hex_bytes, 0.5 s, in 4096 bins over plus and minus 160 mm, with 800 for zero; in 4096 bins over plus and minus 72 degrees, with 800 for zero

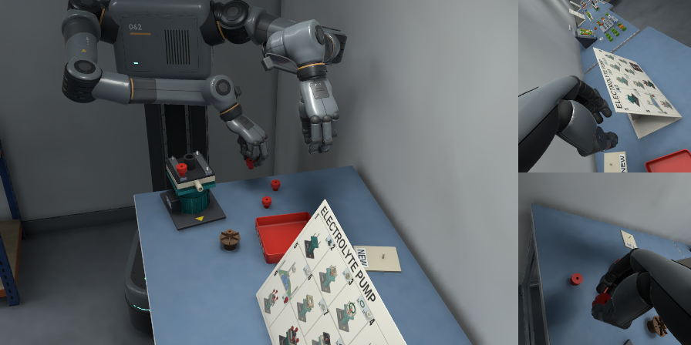R 1 951 1415, -1 100 1, 86 1 -52, 19, tips 17 28 123, 25 61 124, 6 65 125, -13 40 64. L 130 700 1105, 0 100 1, -34 -1 94, 24, tips 17 -26 124, 25 -67 124, 6 -67 124, -13 -41 66. Base. Camera 1066, 1 58 82, 100 -2 0

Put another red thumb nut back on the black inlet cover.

6906323C27FF7F42E7FBE8078597E27FF7E47F28007D67EA7FF8017C3800800800800800800BEC800800800800800800800800800800800800800800800
